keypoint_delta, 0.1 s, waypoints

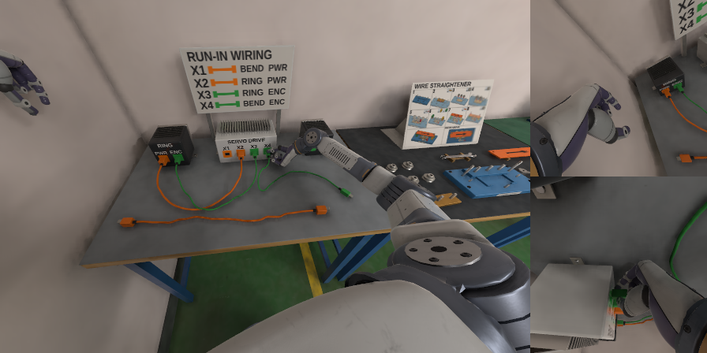R 21 490 631, -87 10 48, -2 97 -24, 0, tips 3 38 121, 16 61 127, 7 46 63, -11 43 56, -22 42 51. L -528 173 407, 0 100 0, 30 0 -95, 23, tips 15 -21 125, 15 -73 126, 6 -44 74, -10 -40 66, -21 -39 59. Base. Head -26 46. Camera 541, 0 71 70, 100 0 0

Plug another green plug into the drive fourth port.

R497500501502501502502492505t516531485i508458477m500500500r500500500l500500500 L499502504501500494499500503t500500500i500500500m500500499l499500499 B500500500 E503499
